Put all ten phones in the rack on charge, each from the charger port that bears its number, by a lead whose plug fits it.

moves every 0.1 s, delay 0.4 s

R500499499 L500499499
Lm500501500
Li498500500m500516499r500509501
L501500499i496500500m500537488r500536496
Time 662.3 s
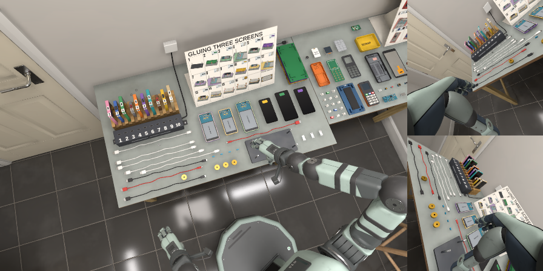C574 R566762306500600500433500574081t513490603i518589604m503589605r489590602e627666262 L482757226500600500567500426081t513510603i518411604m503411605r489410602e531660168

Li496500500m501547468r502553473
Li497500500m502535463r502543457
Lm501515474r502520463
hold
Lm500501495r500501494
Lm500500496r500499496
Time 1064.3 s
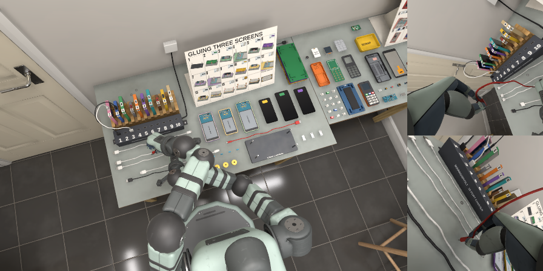C574 R476802309514598512471492596000t513532604i514547604m505537557r492535551e547779276 L464735304471591471570500429000t514468604i514454605m506462552r492464547e484667239

hold
hold
hold
hold
R500500500
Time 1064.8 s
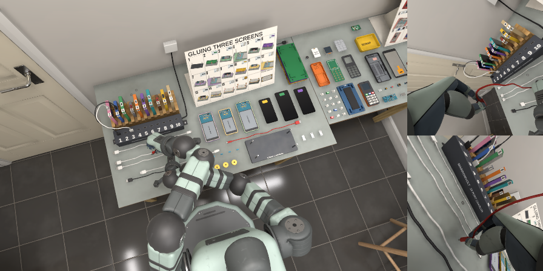C574 R475802309520597515471492595000t513532604i514547604m505537557r492535551e545777277 L464735304471591471570500429000t514468604i514454605m506462552r492464547e484667239

hold
R500501499 Lt503475488
R501501499
R501501499
R501501499
R501501499
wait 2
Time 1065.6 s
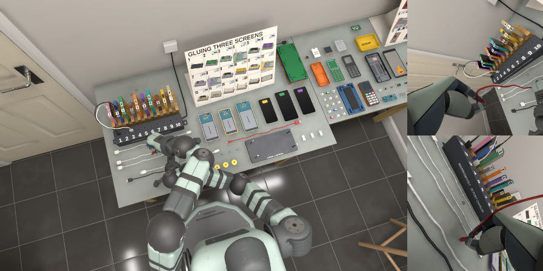C574 R475803309520597515471492595000t513532604i514547604m505537557r492535551e545777277 L463735304471591471570500429000t513468604i514454605m506462552r492464547e484667239

hold
hold
hold
hold
hold
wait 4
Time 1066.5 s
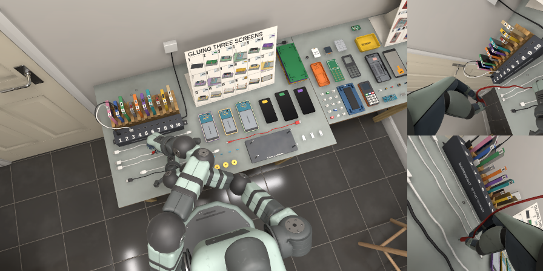C574 R475803309520597515471492595000t512533604i514547604m505537557r492535551e545777277 L464735304471591471570500429000t513468604i514454605m506462552r492464547e484667239

hold
R500500499
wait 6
R501501499t501503499i501497499
Rm500500499r500500499
hold
R501501500m500500499
Rm500500499
hold
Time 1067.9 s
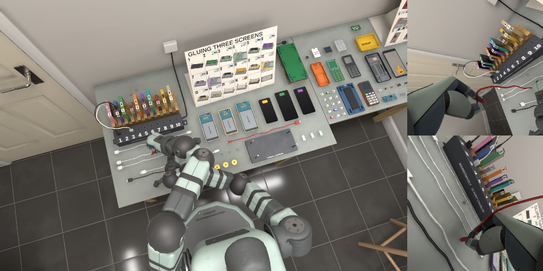C574 R475803309520597515471492595000t513533604i514547604m505537557r492535551e545777277 L464735304471591471570500429000t513468604i514454605m506462552r492464547e484667239

hold
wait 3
R501502499
hold
hold
hold
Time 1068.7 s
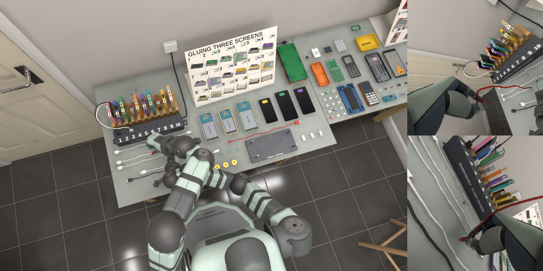C574 R475803309520597515471491595000t513533603i514547604m505537556r492535550e545777277 L464735304471591471570500429000t513468604i514454605m506462552r492464547e484667239

hold
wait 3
R502502500
R502503500
hold
hold
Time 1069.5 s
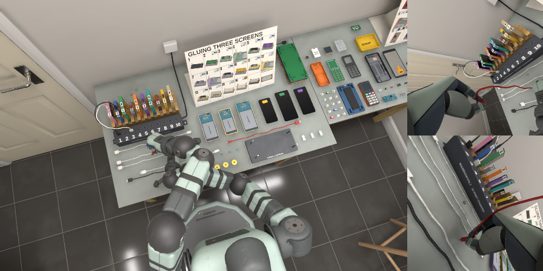C574 R475803309520597515471491595000t513533603i514547604m505537556r492535550e545777277 L464735304471591471570500429000t513468604i514454605m506462552r492464547e484667239

hold
hold
hold
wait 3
R501504499
hold
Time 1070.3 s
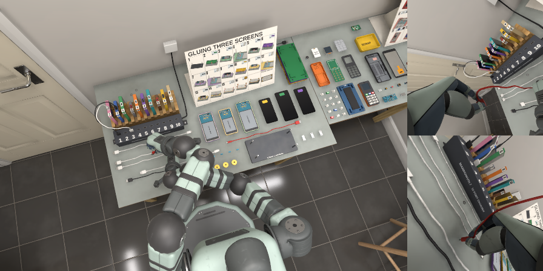C574 R475803309520597515471491595000t513533603i514547604m505537556r492535550e545777277 L464735304471591472570500429000t513468604i514454605m506462552r492464547e484667239

hold
hold
hold
hold
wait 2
R502504500
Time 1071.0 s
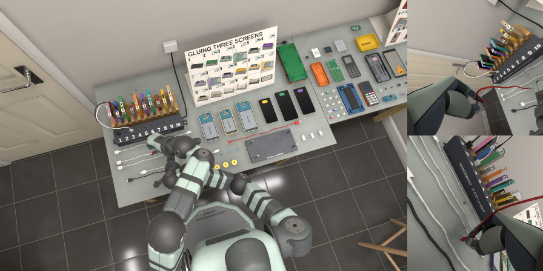C574 R475803309520597515471491595000t512533603i514547604m505537556r492535550e545777277 L464735304470591472570500429000t513468604i514454605m506462552r492464547e484667239

R502505500
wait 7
R502502500 L495500498502500499500
R503499501 L490500496503499498500
R503495501 L484501493505498496500
R503490501 L480502491507498495500
R503486502 L480503489508498494500
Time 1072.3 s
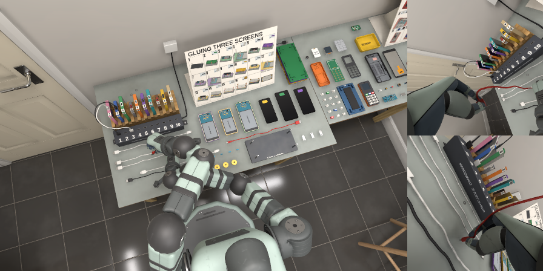C574 R475804309520597515471491595000t512533603i514547604m505537556r492535550e545777277 L464735304470591472570500429000t513468604i514454605m506462552r492464547e484667239

R503484504e503498504 L481504489509497493500
R504485506 L483507490509497493500
R505486509 L485511491509497493500
R506486511 L487513492509497493500
R507487512e505496507 L488514491509497493500
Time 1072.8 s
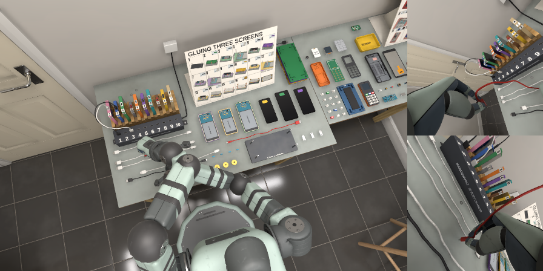C574 R476800310520597515471492595000t513533603i514547604m505537556r492535550e545777277 L455737301478595480572502431000t513468604i514454605m506462552r492464547e472664233

R507488514 L490515492509498493500
R507487515 L491516493510497494500
R507486516 L493516494509497493500
R507486516 L495517495509497493500
R506485516 L498517497509498493500
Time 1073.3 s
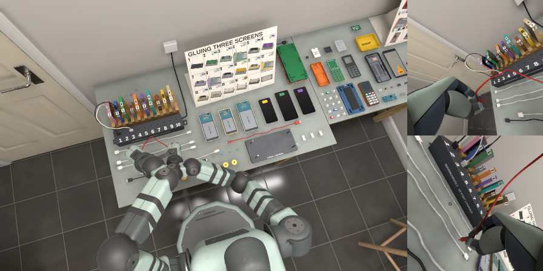C574 R478793315520597515471492595000t513533603i514547604m505537556r492535550e547776279 L448743297491599495576503435000t513468604i514454605m506462552r492464547e457664226

R506483516e503491509 L501518499509497494500
R506480518 L505517501508497494500
R508479520 L508517502508498494500
R507476520 L512518505508498494500
R506475519e500486510 L514518506508497494500
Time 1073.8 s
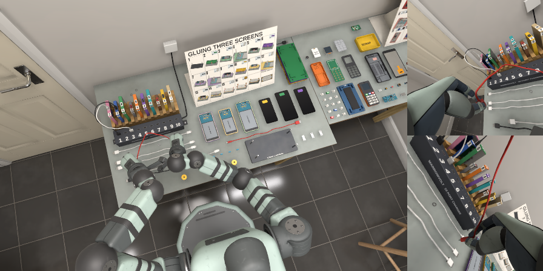C574 R481786323520597515471492595000t513533603i514547604m505537556r492535550e548773283 L444751295503599512580504440000t513468604i514454605m506462552r492464547e445668221

R505475520 L517518508508498494500
R506476522 L518518509508498494500
R504476521 L519518510508498494500
R504478520 L519518510508498494500
R503481519 L519517510508498495500
